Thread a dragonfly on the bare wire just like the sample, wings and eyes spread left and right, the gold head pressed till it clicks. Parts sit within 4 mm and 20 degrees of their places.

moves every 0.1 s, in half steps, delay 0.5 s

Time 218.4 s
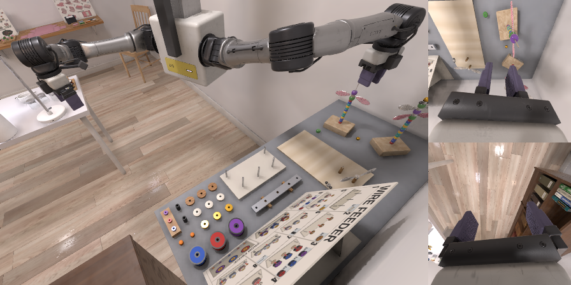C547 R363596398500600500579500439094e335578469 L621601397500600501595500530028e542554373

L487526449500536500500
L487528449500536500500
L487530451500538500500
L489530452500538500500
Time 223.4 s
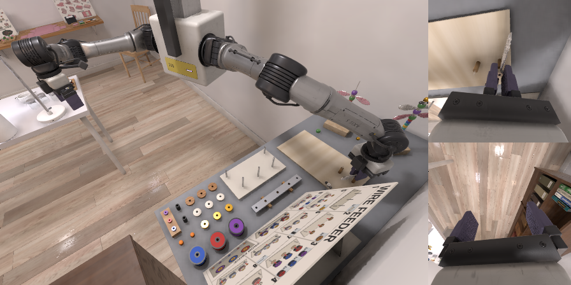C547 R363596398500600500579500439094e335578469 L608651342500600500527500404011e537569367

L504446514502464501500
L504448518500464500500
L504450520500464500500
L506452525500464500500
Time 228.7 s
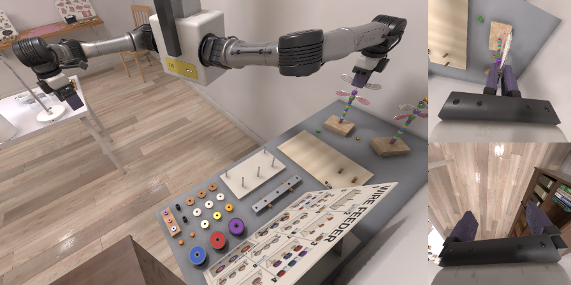C547 R363596398500600500579500439094e335578469 L624612412500600500575500566011e551560376

hold
L500500500
hold
hold
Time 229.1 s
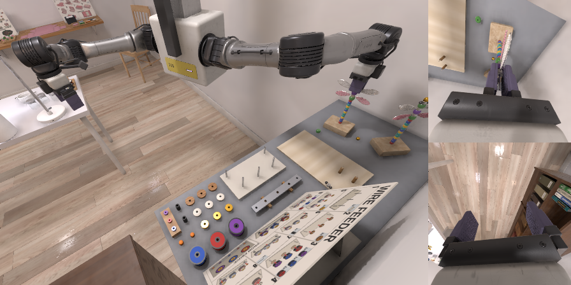C547 R363596398500600500579500439094e335578469 L624616412500600500575500566016e551561376

L500498500
L500482500
L498462499
L492440497
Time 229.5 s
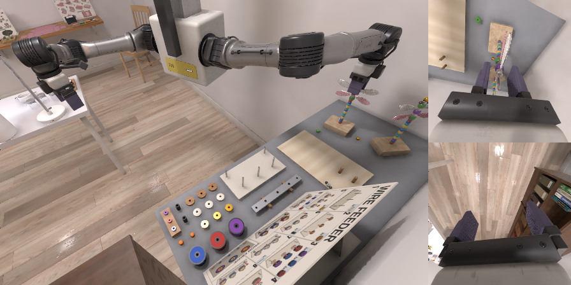C547 R363596398500600500579500439094e335578469 L624616412500600500575500566035e551561376

L483426494e480474497
L454438487500502500500
L424464481500506500500
L418510479500506500500
L432554484500506500500
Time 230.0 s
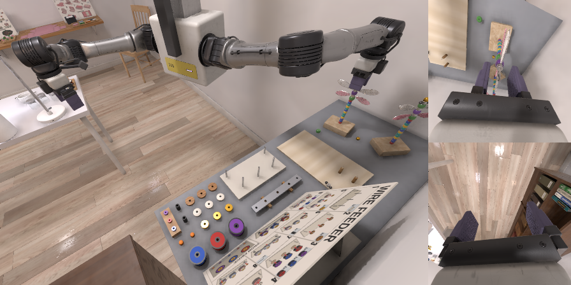C547 R363596398500600500579500439094e335578469 L624610412500600500575500566035e551560376

L455584489500506500500
L475596494499506502500
L486600497501506503500
L492602499502506501500
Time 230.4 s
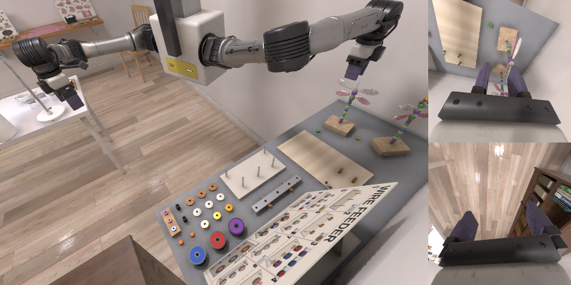C547 R363596398500600500579500439094e335578469 L612600409501600500577500564035e541554373

L496602499500506500500
L498602499498506499500
L500598500500506500500
L500590500500504500500
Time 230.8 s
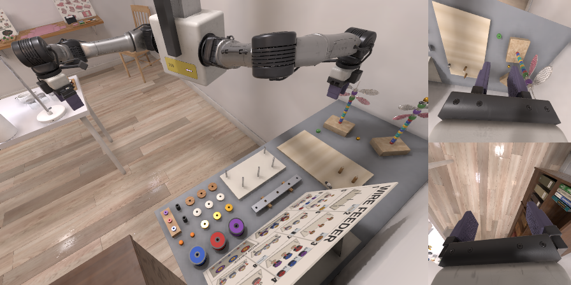C547 R363596398500600500579500439094e335578469 L603618407500600500579500561035e532556369

L500570500500504500500
L500546500
L500522500
L500506500
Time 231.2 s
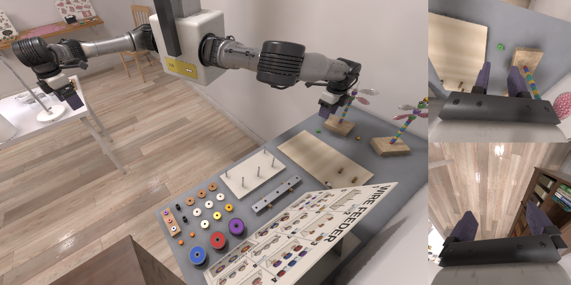C547 R363596398500600500579500439094e335578469 L602641406500600500582500557035e537562368

hold
hold
L500514500
L500528500
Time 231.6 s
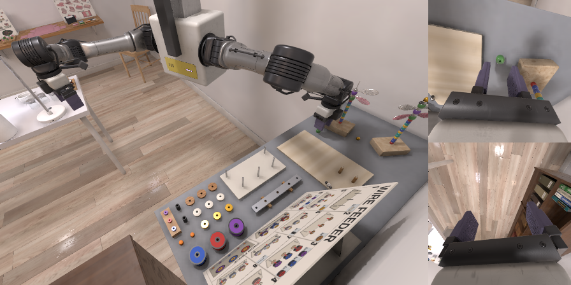C547 R363596398500600500579500439094e335578469 L602655406499600500583500555035e543566370

L500530500
L500526500
L500524500
L500520500
hold
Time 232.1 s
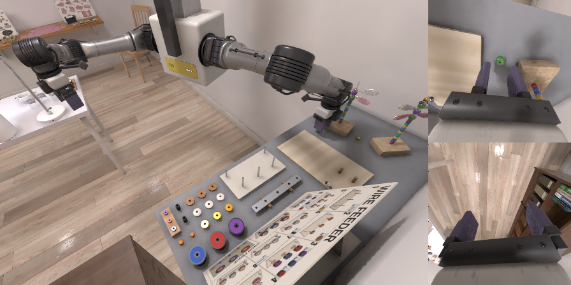C547 R363596398500600500579500439094e335578469 L602657406500600500583500555035e544568370

L500502500
L500500500499500497479
hold
L500500500500500500500
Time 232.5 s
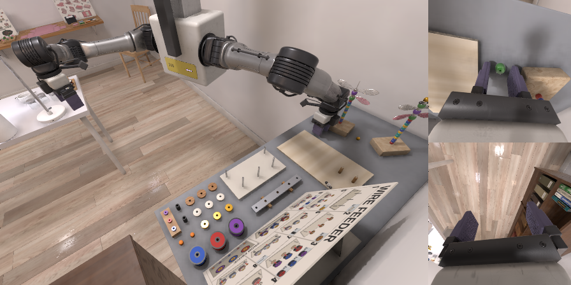C547 R363596398500600500579500439094e335578469 L602663406500600500583500555035e546569371

hold
hold
hold
hold
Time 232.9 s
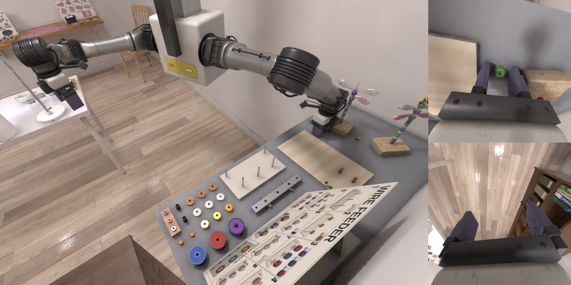C547 R363596398500600500579500439094e335578469 L602664406500600500583500555035e547569371

hold
L500480500
L500456500
L501428498
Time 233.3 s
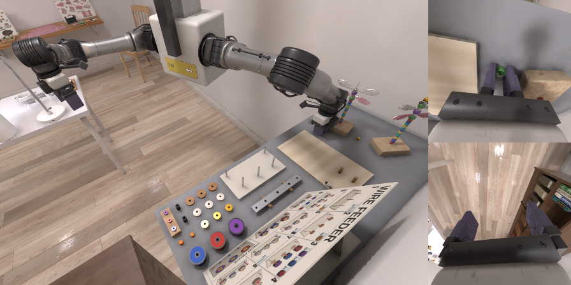C547 R363596398500600500579500439094e335578469 L602664406500600500583500555017e547569371

L500408500
L500396500
L500392500
L503390499
L503390499
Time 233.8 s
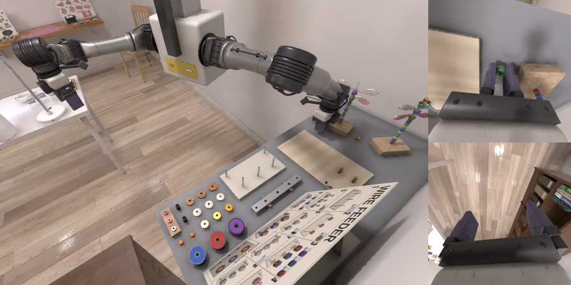C547 R363596398500600500579500439094e335578469 L602657406500600500583500555017e545568370

L504390501
L508392503
L512392502e496470511
L520396503e508470515
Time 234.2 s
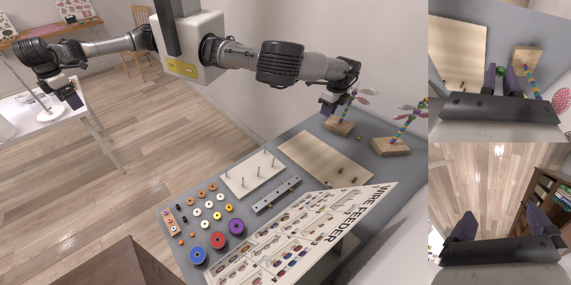C547 R363596398500600500579500439094e335578469 L602631406501600500583500555017e534560368

L542408508
L563430513
L577484517
L579532516
